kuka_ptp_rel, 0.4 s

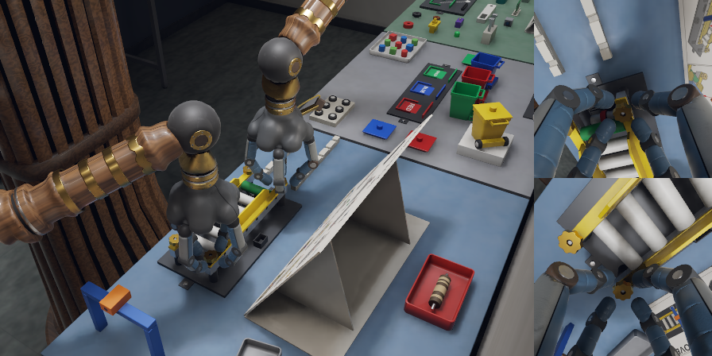R joints 74 34 -114 125 32 -107 51, 439 -144 83, 0 -1 -100, 100 5 0, 38, tips 0 -28 178, 28 2 178, 0 29 178, -27 0 178. L joints 32 86 -133 124 59 -58 -50, 436 111 83, -1 0 -100, 89 46 -1, 36, tips 0 28 178, 28 0 178, 0 -27 178, -27 2 179. Torso joints 483. Base. Camera 917 -655 827, -43 64 -63, 84 54 -3

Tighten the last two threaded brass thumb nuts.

R: PTP_REL {A1 -8.92, A2 12.89, A3 -2.04, A4 0.07, A5 8.93, A6 9.39, A7 -35.79}
R: GRIP(37.2)
R: SET_thumb({thumb_x 0.0, thumb_y 0.5, thumb_z 0.9})
L: PTP_REL {A1 7.76, A2 -9.29, A3 6.07, A4 0.07, A5 -2.66, A6 -10.92, A7 40.65}
L: GRIP(36.9)
L: SET_ring({ring_x -0.4, ring_y -1.2, ring_z -0.1})
